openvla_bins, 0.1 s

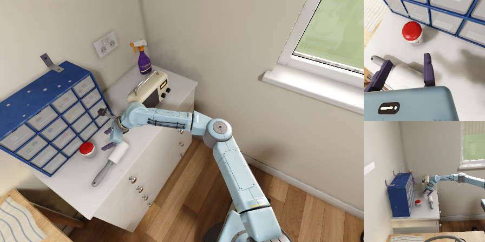R -333 54 817, -80 42 42, -11 -80 60, 71. Base. Camera 1607, -2 -59 -81

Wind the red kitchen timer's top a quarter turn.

121 131 130 129 127 127 253 128 128 128
